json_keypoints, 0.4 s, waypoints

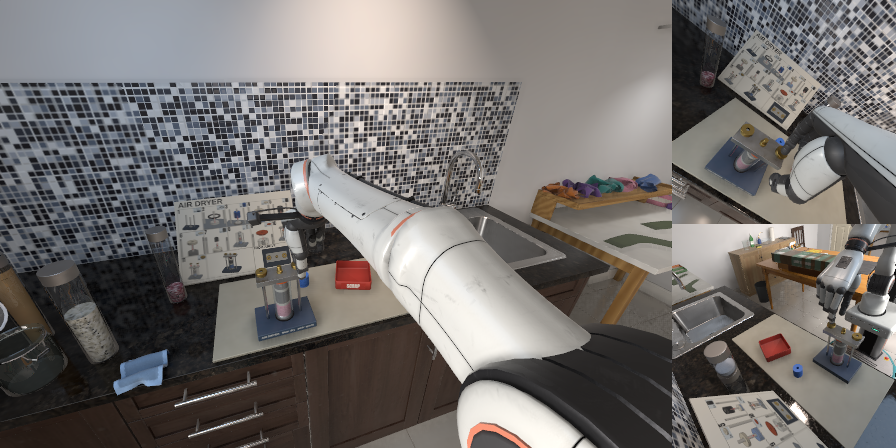R 605 96 209, 2 0 -100, 99 10 2, 22, tips 21 38 177, 20 101 179, 9 62 105, -14 57 94, -30 55 84. Camera 29 135 618, 87 -20 -46, -23 -97 0
{"arm": {"points": [602.8, 96.2, 329.1, 583.7, 93.8, 208.7, 625.8, 98.1, 209.4], "thumb": [21.3, 37.9, 176.6], "index": [20.1, 100.7, 178.5], "middle": [9.0, 62.2, 105.4], "ring": [-14.2, 56.8, 94.2], "little": [-29.9, 55.2, 84.2]}}

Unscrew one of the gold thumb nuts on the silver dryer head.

{"arm": {"points": [608.3, 97.7, 330.4, 583.4, 96.8, 210.7, 630.1, 99.7, 210.1], "thumb": [21.3, 35.9, 176.6], "index": [21.3, 105.0, 179.6], "middle": [8.9, 62.1, 105.3], "ring": [-14.6, 57.1, 94.3], "little": [-29.5, 55.1, 84.2]}}
